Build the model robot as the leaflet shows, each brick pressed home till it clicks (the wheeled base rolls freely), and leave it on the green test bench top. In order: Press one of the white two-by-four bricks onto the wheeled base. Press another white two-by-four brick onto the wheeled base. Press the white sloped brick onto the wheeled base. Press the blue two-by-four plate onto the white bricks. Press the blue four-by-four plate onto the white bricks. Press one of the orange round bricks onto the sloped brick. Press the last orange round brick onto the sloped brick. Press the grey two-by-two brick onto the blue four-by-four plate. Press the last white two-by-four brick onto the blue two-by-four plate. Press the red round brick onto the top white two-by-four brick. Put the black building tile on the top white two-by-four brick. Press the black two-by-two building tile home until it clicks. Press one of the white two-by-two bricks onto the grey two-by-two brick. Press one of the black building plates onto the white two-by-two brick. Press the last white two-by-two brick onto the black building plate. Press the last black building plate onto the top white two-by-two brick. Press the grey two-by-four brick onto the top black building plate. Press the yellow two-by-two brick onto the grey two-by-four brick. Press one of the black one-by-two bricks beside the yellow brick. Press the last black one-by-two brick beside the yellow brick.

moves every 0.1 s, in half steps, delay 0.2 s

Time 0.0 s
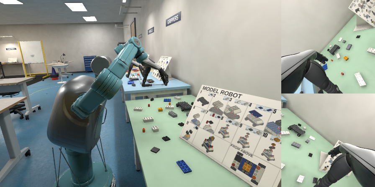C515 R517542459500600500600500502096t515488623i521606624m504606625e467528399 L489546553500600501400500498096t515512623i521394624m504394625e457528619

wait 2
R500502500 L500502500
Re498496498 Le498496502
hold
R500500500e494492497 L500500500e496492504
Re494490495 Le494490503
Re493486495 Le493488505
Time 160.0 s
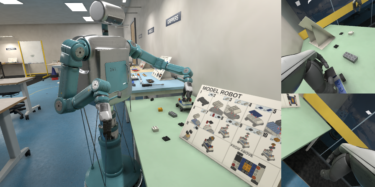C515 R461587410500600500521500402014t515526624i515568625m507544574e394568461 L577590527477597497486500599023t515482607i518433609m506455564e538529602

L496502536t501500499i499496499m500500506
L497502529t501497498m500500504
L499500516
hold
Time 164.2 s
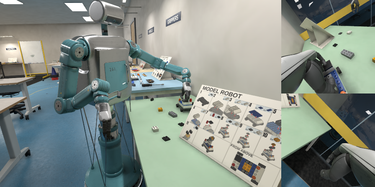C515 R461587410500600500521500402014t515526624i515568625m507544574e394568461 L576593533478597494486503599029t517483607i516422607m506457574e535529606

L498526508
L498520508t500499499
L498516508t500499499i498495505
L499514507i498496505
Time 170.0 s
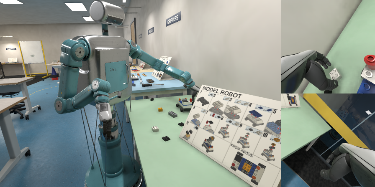C515 R461587410500600500521500402014t515526624i515568625m507544574e394568461 L608603544500600501403500522045t515483624i524424625m506423625e536533601

L500516500t500496500i500505500m500505500
Lt500496500i500505500m500505500
Lt500496500i500505500m500505500
Lt500496500i500505500m500505500
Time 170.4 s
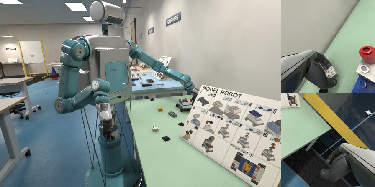C515 R461587410500600500521500402014t515526624i515568625m507544574e394568461 L607607544500600500403500523033t515478624i524430625m506430625e536535599

Lt500496500i500505500m500505500
Lt500493499i500503499m500503499
L501498502t502477493i499510497m500509496
L501480502500496500500t504463485i498517494m499516493
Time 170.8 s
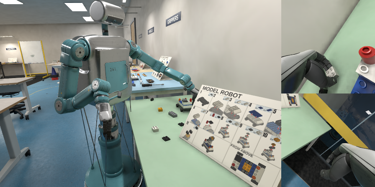C515 R461587410500600500521500402014t515526624i515568625m507544574e394568461 L607607543500600500403500523028t515477625i524434626m506433626e536535599

L500456500500494500500t504460482i497520493m499518492
L495432498500488500500t504460482i497522492m499520491
L487416498500484500500
L478414496500482500500
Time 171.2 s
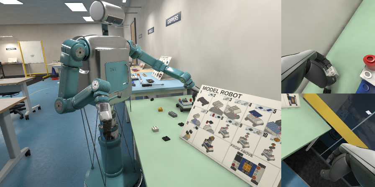C515 R461587410500600500521500402014t515526624i515568625m507544574e394568461 L607598544500600500402500518025t516474624i524434625m507433625e536532602

L468424495500484500500
L452444491500484500500e500478518
L441464491501484502500
L428484488501484502500
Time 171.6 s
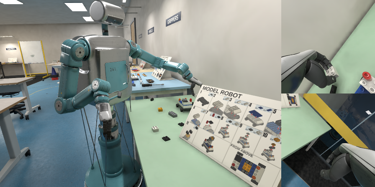C515 R461587410500600500521500402014t515526624i515568625m507544574e394568461 L600582542501600500400501505025t515474624i525434625m508433625e536526606

L421498488501484502500
L428508488501486502500
L442514490498488501500
L465522494t506460482
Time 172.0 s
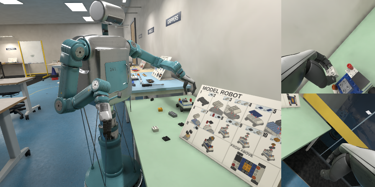C515 R461587410500600500521500402014t515526624i515568625m507544574e394567461 L585580540500600501400500493025t515474624i525434625m508433625e535528608

L486524499501496502500
L497516499
hold
L500500500
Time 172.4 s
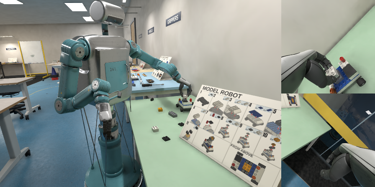C515 R461587410500600500521500402014t515526624i515568625m507544574e394567461 L580585539500600500401500489025t516474624i525434625m508434625e533530607

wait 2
L498502501500496500500
L496504500500492500500
L497508499
L500512500
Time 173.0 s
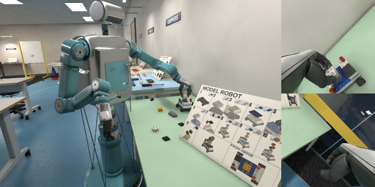C515 R461587410500600500521500402014t515526624i515568625m507544574e394567461 L580585539500600500401500487025t516474624i525434625m508434625e533531607

L500514500
L500514500
L500516500t507460481
L501518502
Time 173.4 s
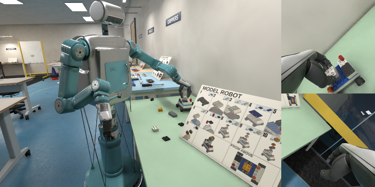C515 R461587410500600500521500402014t515526624i515568625m507544574e394567461 L579587539500600500401500486025t516474624i525435625m508434625e533532606

L499518503
L499520503
L498516501
hold
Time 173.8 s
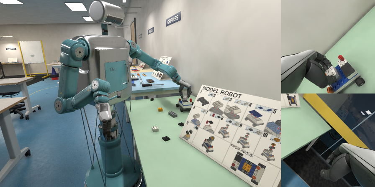C515 R461587410500600500521500402014t515526624i515568625m507544574e394567461 L580588539500600500401500486025t517474624i525435625m508434624e533533606

L499518503
L499520503
hold
Lt503459482i496520493
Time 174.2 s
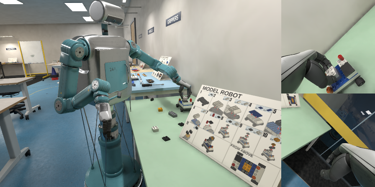C515 R461587410500600500521500402014t515526624i515568625m507544574e394567461 L580588539500600500401500486025t517474624i525435625m508434624e533533606

hold
hold
hold
hold
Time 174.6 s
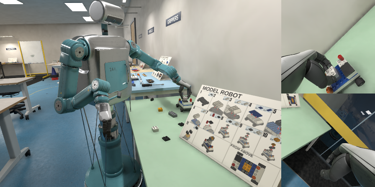C515 R461587410500600500521500402014t515526624i515568625m507544574e394567461 L580588539500600500401500486025t516474624i524435625m508434624e533533606

L501506502500500500500t502478494i498511497m499510497
L499508503501500502500t501500500i500501500m500501500
L497508504t500501500i500499500m500499500
L496506502t500501500i500498500m500498500
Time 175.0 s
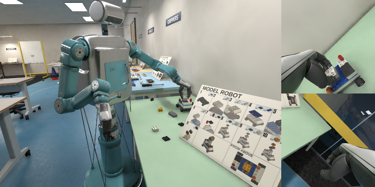C515 R461587410500600500521500402014t515526624i515568625m507544574e394568461 L580588539500600500401500486028t516477624i525434625m508434625e533533606

Lt500501500i500498500m500498500
L497498499t500502500i500498500m500498500
L498488501t500507500i500492500m500492500
L500478500t500506500i499491500m499490500
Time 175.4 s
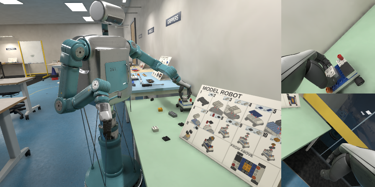C515 R461587410500600500521500402014t515526624i515568625m507544574e394568461 L579588539500600500401500486032t516478624i525431626m508430625e533533606

L502472499t500503500i499495500m499494500
L502474499m499500500
L500484500i500501500
hold
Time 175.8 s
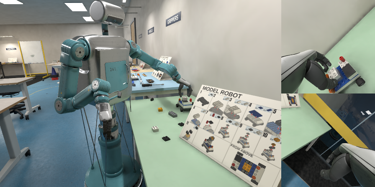C515 R461587410500600500521500402014t515526624i515568625m507544574e394567461 L579583539500600500401500486045t516483624i524424626m507423625e533531607

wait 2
Li500499500m500501500
Lt499507501i498491501m499509497
Lt499517501i495480501m498525480
Lt500525499i494478499m499530459
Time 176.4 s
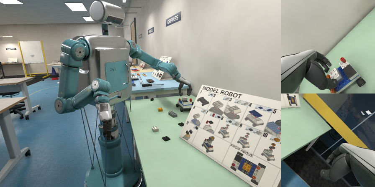C515 R461587410500600500521500402014t515526624i515568625m507544574e394567461 L579583539500600500401500486045t515484625i524422626m506427624e533531607

Lt500523498i494480497m501521459
Li496489497m501507476
Lm501502491
Lm500500495
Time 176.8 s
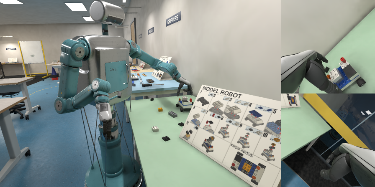C515 R461587410500600500521500402014t515526624i515568625m507544574e394567461 L579583539500600500401500486070t515511623i516395624m506457580e533531607

Lm500499496
Lm500499497
hold
hold
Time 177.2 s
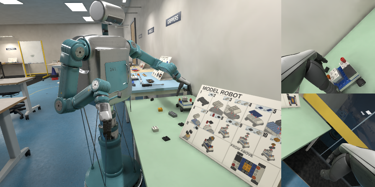C515 R461587410500600500521500402014t515526624i515568625m507544574e394567461 L579583539500600500401500486070t515512623i516398625m506457574e533531607

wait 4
L496500484500508500500t500493501i499501500
L488500465500516500500t500488501i499507500
L483500450500524500500t500486500i500510500
L480502441500530500500t500488496i500508499
L480502436500532500500t500488489i500509490
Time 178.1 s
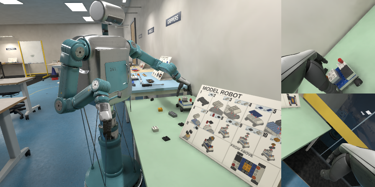C515 R461587410500600500521500402014t515526624i515568625m507544574e394567461 L578582534500600500400500494058t515503624i515405626m506457574e534533604

L479502434500532500500t501488484i501511483
L479504434500532500500t501490487i501510484
L480504436497534499500t501489492i501510491e509506470
L478506437498534501500t500495498i499499500
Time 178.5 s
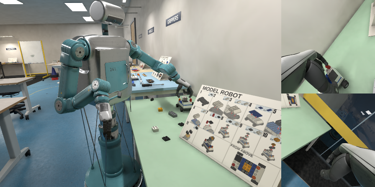C515 R461587410500600500521500402014t515526624i515568625m507544574e394567461 L573583521500600501402500518033t516487611i516420613m506457574e536536597

L480508436500532500500t500493498i501507498m500500498
L479510434500532500500t500500499i501503499m500500499
L479512434498532501500t500498500i501506499m500500501
L480514436498532501500m500500501
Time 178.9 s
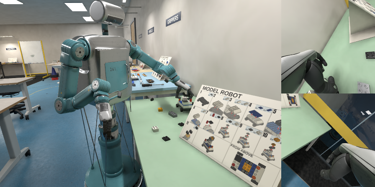C515 R461587410500600500521500402014t515526624i515568625m507544574e394567461 L569584506500600501409500541021t516478606i516427608m506457573e537538589

L479516439500532500500
L479518439499534498500t500499500i500502500
L480522441497534499500t501492497i502509496m500500498
L482528441498532501500t501499500i499500500m500499500e504502461
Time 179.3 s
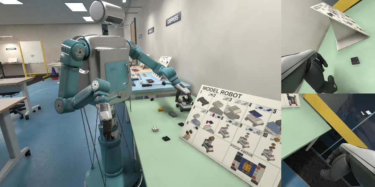C515 R461587410500600500521500402014t515526624i515568625m507544574e394567461 L565588493500600501422500562019t516477607i517430608m506457574e538540580

L482534444500532500500i499498501m500500501
L484540449500532500500t500503501m500500501
L486546457498532501500
L490550469498530501500i500499500
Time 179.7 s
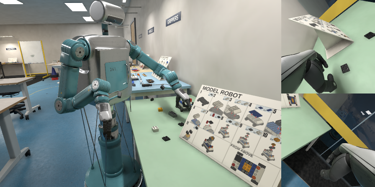C515 R461587410500600500521500402014t515526624i515568625m507544574e394567461 L561594480500600500440500580016t517475606i517432608m506456574e538541572

L493552479500526500500
L496544488499520498500
L498532496499512498500
L498518501
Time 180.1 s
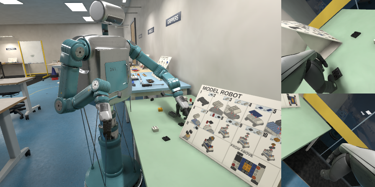C515 R461587410500600500521500402014t515526624i515568625m507544574e394567461 L559605474500600501458500591017t517476606i517430608m506456574e537543566

hold
L500500500498500501500
hold
hold
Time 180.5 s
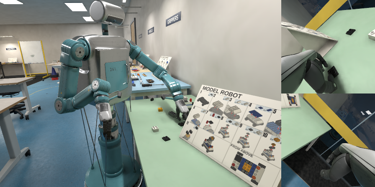C515 R461587410500600500521500402014t515526624i515568625m507544574e394567461 L559608474500600500461500592017t517476606i517430608m506456574e537543566

L501506502
L501512502
L500514500
L500514500
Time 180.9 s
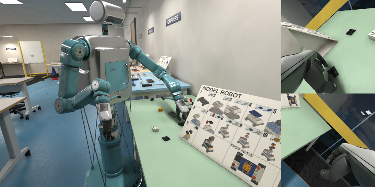C515 R461587410500600500521500402014t515526624i515568625m507544574e394567461 L559609474500600499461501592017t517476606i517430608m506456574e537544566

hold
hold
hold
Lt500495500i500505500
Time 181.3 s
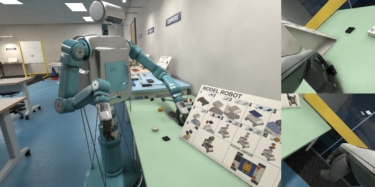C515 R461587410500600500521500402014t515526624i515568625m507544574e394567461 L559611474500600499461501592017t517476606i517430608m506456574e536544566

hold
Li501505500
Li501505500
Lt500499500i500505500
Lt500498500i500505500
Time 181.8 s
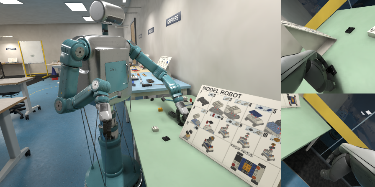C515 R461587410500600500521500402014t515526624i515568625m507544574e394567461 L559611474500600499461501592010t517471606i518435608m506457574e536544566

Li500505500
Lt500499499i500502499
Lt501496498i501505497m500500497
Lt501493496i502507495
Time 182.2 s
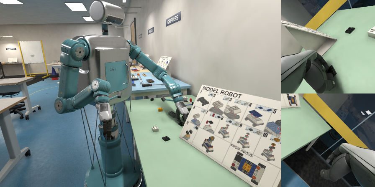C515 R461587410500600500521500402014t515526624i515568625m507544574e394567461 L559611474500600499461501592008t517471607i518439609m506457574e536544566

Lt501494497m500500497
Lt501492497i502509496m500500497
Lt500495498i501507497m500500497
Lt499497499i500506498m500500497
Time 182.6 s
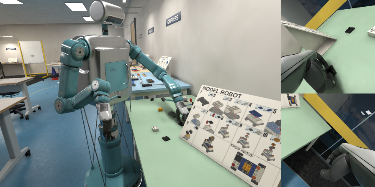C515 R461587410500600500521500402014t515526624i515568625m507544574e394567461 L559611474500600499461501592008t518470607i518438609m506456570e536544566

Lm500500497
L500490500502498499500t500497498m500500497
L500470500502492499500t500496498i501506497
L501446502500484500500m500499498
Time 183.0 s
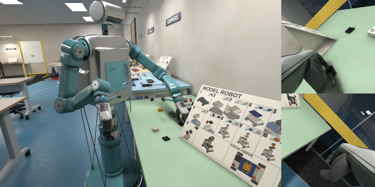C515 R461587410500600500521500402014t515526624i515568625m507544574e394567461 L559610474500600500460500592007t517470607i518439609m506456566e536544566

L502426508500474500500m500499498e513486516
L507416517500466500500m500499498
L510414527500464500500t500495497i501507496
L514418540500464500500t500494497i501508496
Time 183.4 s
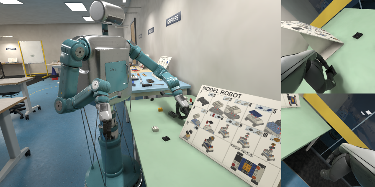C515 R461587410500600500521500402014t515526624i515568625m507544574e394568461 L559596476500600500445500583008t517470607i518439609m506455564e538542569

L518428556500462500500i502509495m500500499
L522442567501462502500t501493496
L525456577501462502500
L526468583500462500500t500493496e502480555
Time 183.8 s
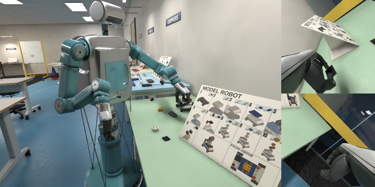C515 R461587410500600500521500402014t515526624i515568625m507544574e394568461 L563580487500600499424500565008t518470607i518439609m506455563e540539577

L528482587502464499500e500480559
L529490589503464501500e495482559
L529498589501462502500e491484559
L529500589500462500500
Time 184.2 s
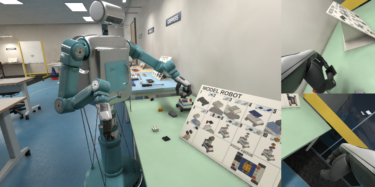C515 R461587410500600500521500402014t515526624i515568625m507544574e394567461 L569575506500600500409500541008t518470607i518439609m506455563e540535590

L528504591502464499500
L529508589502464499500
L528512587500464500500
L526518579500466500500
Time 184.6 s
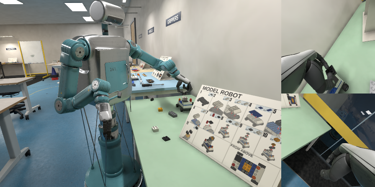C515 R461587410500600500521500402014t515526624i515568625m507544574e394567461 L576576528501600500401501511008t518470607i518439609m506455563e536531602

L521524566500470500500
L515530544503478501500
L507530521502486499500
L501524506500492500500
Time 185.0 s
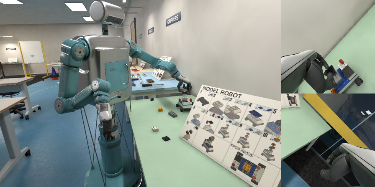C515 R461587410500600500521500402014t515526624i515568625m507544574e394567461 L579581539500600500400500492008t518470607i518439609m506455563e533529609

L500512500
Lt500495497i501507496
Lt500497498i501506497
Lm500500501
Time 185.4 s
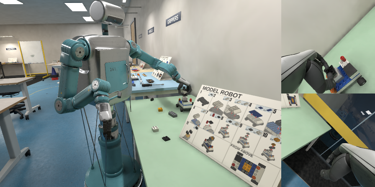C515 R461587410500600500521500402014t515526624i515568625m507544574e394567461 L579584540500600500401500489008t518470607i518439609m506455563e533530608

L499500498500504500500m500500502
L499500498500506500500t499497498
L499504498500506500500
L499510498
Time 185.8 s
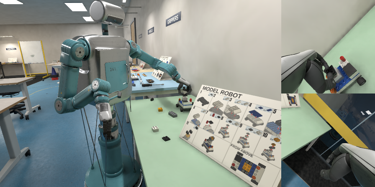C515 R461587410500600500521500402014t515526624i515568625m507544574e394567461 L579584540500600500400500491008t518470607i518439609m506455564e533530609

L500514500
L500514500m500500499
L500514500t499496498
L500516500i501507496
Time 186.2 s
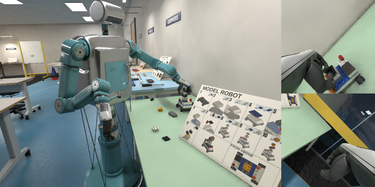C515 R461587410500600500521500402014t515526624i515568625m507544574e394567461 L579586540500600500400500493008t518470607i518439609m506455564e532530609

L498518501t500495497m500500499
L498516501t500494497i502508496
L499516503i502509496
L499518503t500493497i502510496
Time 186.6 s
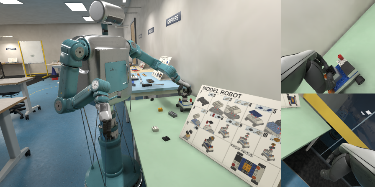C515 R461587410500600500521500402014t515526624i515568625m507544574e394567461 L579587540501600499400501493008t518470606i518438608m506455563e532531608

L499518503
L499520503
hold
hold
